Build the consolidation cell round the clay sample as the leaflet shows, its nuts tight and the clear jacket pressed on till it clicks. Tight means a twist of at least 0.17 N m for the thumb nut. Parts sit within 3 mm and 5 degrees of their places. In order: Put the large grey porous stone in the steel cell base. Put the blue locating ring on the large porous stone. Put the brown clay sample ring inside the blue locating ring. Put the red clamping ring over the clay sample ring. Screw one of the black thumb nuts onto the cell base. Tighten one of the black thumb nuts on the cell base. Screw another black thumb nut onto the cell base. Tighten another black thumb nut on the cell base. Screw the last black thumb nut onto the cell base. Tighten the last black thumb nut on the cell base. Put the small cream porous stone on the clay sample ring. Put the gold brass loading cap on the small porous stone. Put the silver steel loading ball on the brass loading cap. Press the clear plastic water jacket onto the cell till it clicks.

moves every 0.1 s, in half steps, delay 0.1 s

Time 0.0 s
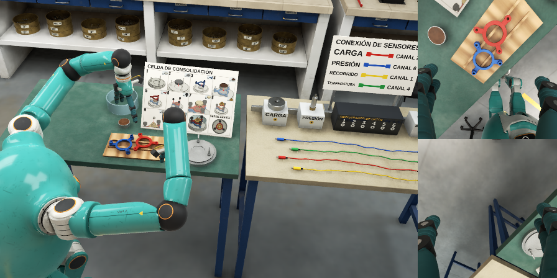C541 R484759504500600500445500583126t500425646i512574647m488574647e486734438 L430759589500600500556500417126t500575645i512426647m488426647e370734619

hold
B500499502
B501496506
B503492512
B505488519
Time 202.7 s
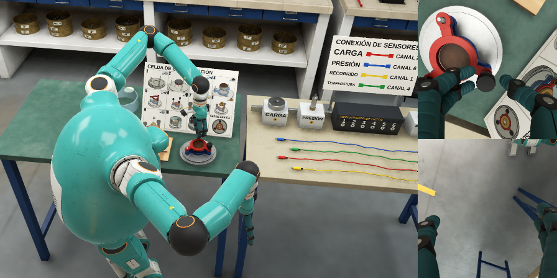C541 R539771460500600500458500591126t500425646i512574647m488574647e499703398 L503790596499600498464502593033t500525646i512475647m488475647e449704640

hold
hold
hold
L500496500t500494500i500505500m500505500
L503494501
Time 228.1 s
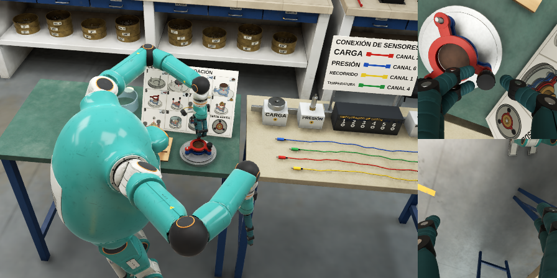C541 R539771460500600500458500591126t500425646i512574647m488574647e499703397 L503791596499600498465502593033t500526645i512475647m488475646e447728645

hold
Le502488499
Le503466498
Le504450495
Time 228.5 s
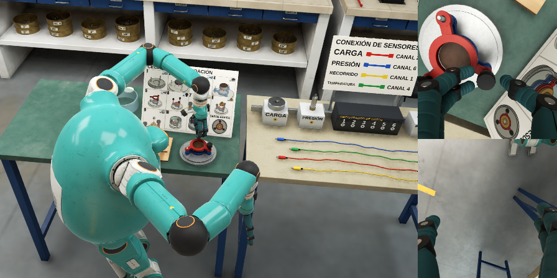C541 R539771460500600500458500591126t500425646i512574647m488574647e499703397 L503791596499600498464502593033t500526645i512475647m488475646e447727645

Le504446492
Le506448491
Le506450488
Le508450487
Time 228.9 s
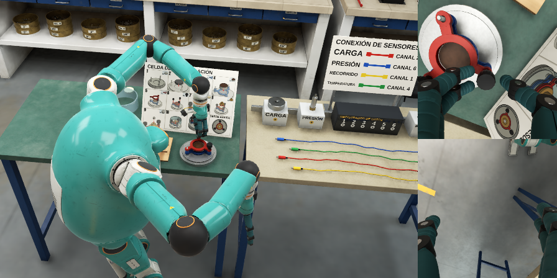C541 R539771460500600500458500591126t500425646i512574647m488574647e499703397 L503791596499600498464502593033t500526645i512475647m488475646e448716644

Le506450484
Le507456483
hold
hold
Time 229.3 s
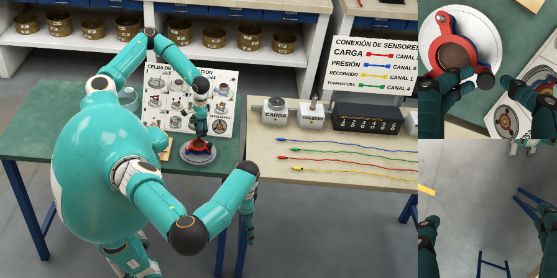C541 R539771460500600500458500591126t500425646i512574647m488574647e499703397 L503790596499600498464502593033t500526645i512475647m488475646e449705640

hold
hold
L500498500t500496500i500506499m500504500
hold
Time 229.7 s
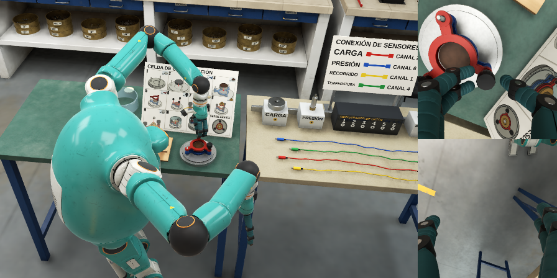C541 R539771460500600500458500591126t500425646i512574647m488574647e499703397 L503791596499600498464502593033t500526645i512475647m488475646e449704640

L502498499t500496500m500504500
Lt500496500i500505500m500504500
Lt500496500i500504500m500504500
Lt500496500i500504500m500504500
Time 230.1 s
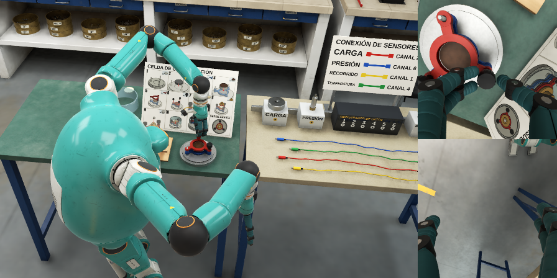C541 R539771460500600500458500591126t500425646i512574647m488574647e499703397 L503790596499600498464502593023t500521645i512482646m488480646e449704640

Lt500496500i500500501m500504500
Lt500501500m500504500
Lm500504500
Li500500499m500504500
L500500500500506500500t500496499i500504498m500501499
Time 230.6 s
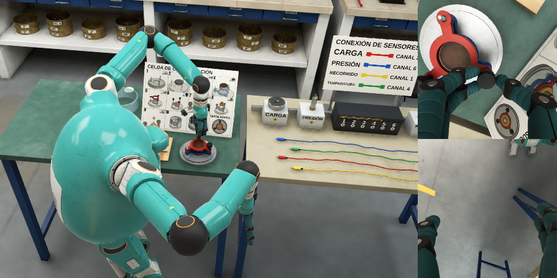C541 R539771460500600500458500591126t500425646i512574647m488574647e499703397 L503790596499600498464502593020t500520645i512482647m488484646e449704640

L500502500500536500500t500494499i500505498m500502499
L500502500500568500500t500495499i500504499m500501499
L500502500500584500500t500496499i500504499m500502499
L501502502500586500500t500495499i500505499m500503499
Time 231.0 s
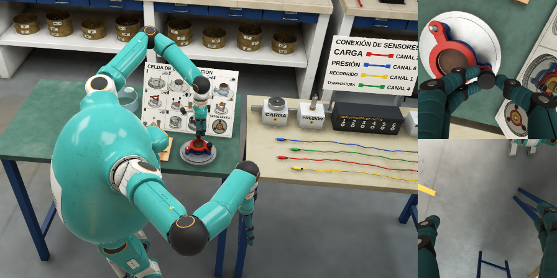C541 R539771460500600500458500591126t500425646i512574647m488574647e499703397 L503790596499600498489502599017t500519645i512483646m488485646e449705640

L503502501500586500500t500495498
L502502499500586500500t500494498i500506498m500504499
L502502499500586500500t500494498i500507498m500505499
L502500499500588500500i500508498
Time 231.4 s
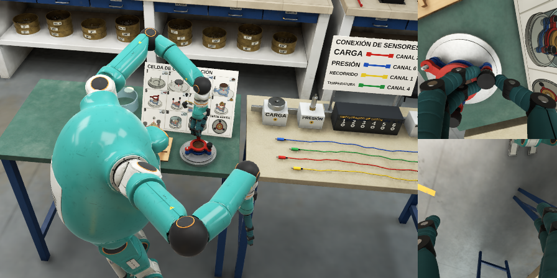C541 R538771460500600500458500591126t500425646i512574647m488574647e499703397 L504790596498600499552502586017t500518645i512483647m488485646e450708640

L502500499502588499500t500494498
L503502501502586499500m500505498
L503502501500586500500
L503500501500586500500
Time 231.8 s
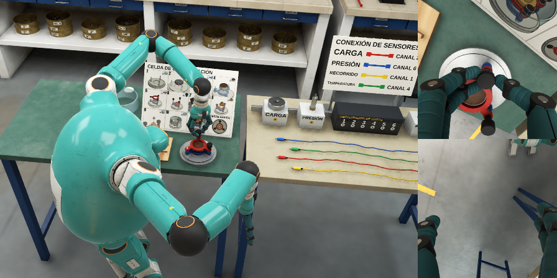C541 R538771460500600500458500591126t500425646i512574647m488574647e499703397 L504790595498600501593502536016t500517645i512483647m488485646e451709641

L503500501500586500500
L503502501500588500500
L502502499499588498500
L502500499499586498500
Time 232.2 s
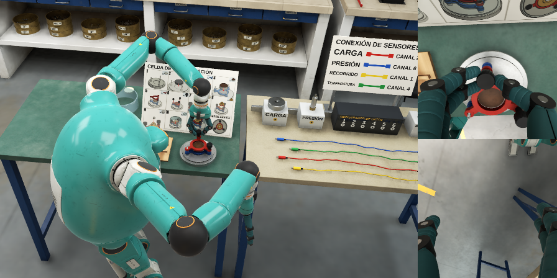C541 R538771460500600500458500591126t500425646i512574647m488574647e499703397 L504790595498600502596502472016t500517645i512483647m488485646e451711641

L503500501499586498500
L503502501500586500500
L503500501500586500500
L502500499499588498500
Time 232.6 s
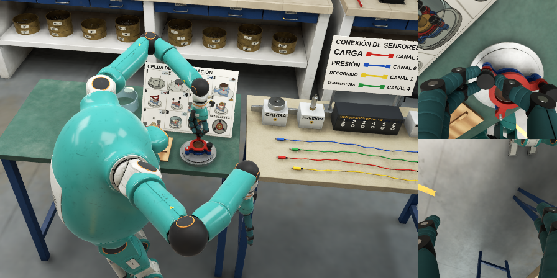C541 R538771460500600500458500591126t500425646i512574647m488574647e499703397 L503790595500600503559502419016t500517645i512483647m488485646e450713642

L502500499499588498500
L502500499499586498500
L502500499500586500500
L502500499500588500500
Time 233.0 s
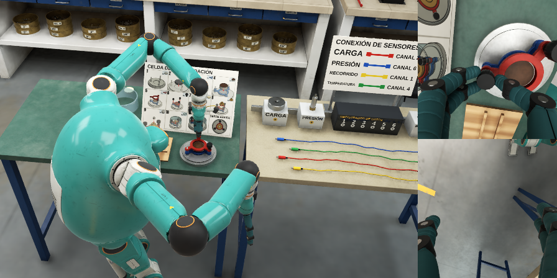C541 R538771460500600500458500591126t500425646i512574647m488574647e499703397 L503790595502600502498502400016t500517645i512483647m488485646e448714643

L502502499499588498500
L502502499499586498500
L502500499500586500500
L502500499500588500500
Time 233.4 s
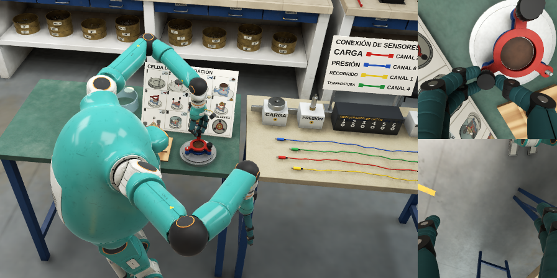C541 R538771460500600500458500591126t500425646i512574647m488574647e499703397 L502791595503600500437502422016t500517645i512483647m488485646e447715644

L502500499498588501500
L502500499498586501500
L502502499500586500500
L502500499500588500500
